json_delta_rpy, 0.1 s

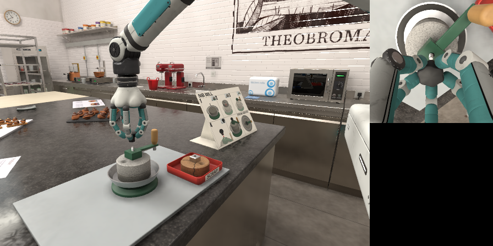R 717 -2 197, 0 0 -100, -94 34 -1, 29, tips 0 -23 146, 21 -7 147, 13 18 147, -13 18 147, -22 -7 147. Camera 229 457 411, 51 -82 -27, -85 -53 -1

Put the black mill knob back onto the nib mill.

{"arm": {"position": {"x": -0.7, "y": 0.3, "z": -2.7}, "grip": 0.09}}
